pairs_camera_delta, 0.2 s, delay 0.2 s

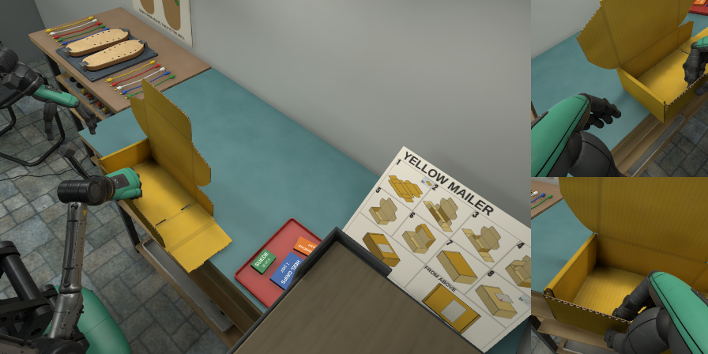R -393 27 937, -39 29 87, 75 -45 49, 4, tips 16 29 124, 20 45 124, 4 50 123, -12 50 122, -27 56 109. L -538 -123 955, -1 87 49, -88 23 -42, 88, tips 15 5 124, 21 -98 126, 4 -98 125, -13 -99 122, -28 -99 105. Base. Camera 826, 10 -64 -76

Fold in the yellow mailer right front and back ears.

R: position x=+59 y=+55 z=-40 rotation rx=+2.5 ry=-0.1 rz=+0.5 grip=+47 thumb thumb_x=-1 thumb_y=-21 thumb_z=+0 index index_x=+0 index_y=+35 index_z=+1 middle middle_x=+0 middle_y=+27 middle_z=+2 ring ring_x=+0 ring_y=+27 ring_z=+0 little little_x=-1 little_y=+24 little_z=+1 | L: position x=+63 y=+21 z=-16 rotation rx=+0.2 ry=+2.6 rz=+2.9 grip=-1 thumb thumb_x=+0 thumb_y=+0 thumb_z=+0 index index_x=+0 index_y=+0 index_z=+0 middle middle_x=+0 middle_y=+0 middle_z=+0 ring ring_x=+0 ring_y=+0 ring_z=+0 little little_x=+0 little_y=+0 little_z=+0 | base forward=+0 left=+0 turn_left=+0.0
